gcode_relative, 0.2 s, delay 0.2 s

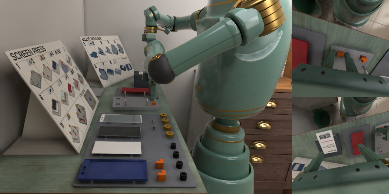R 340 -300 183, 0 0 -100, 0 100 0, 110. L 339 -67 28, 0 0 -100, -6 100 0, 30. Base. Camera 429 876 334, -6 -95 -31, -100 5 5

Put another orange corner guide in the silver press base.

T2 G91 G1 X-0.2 Y4.4 Z22.9
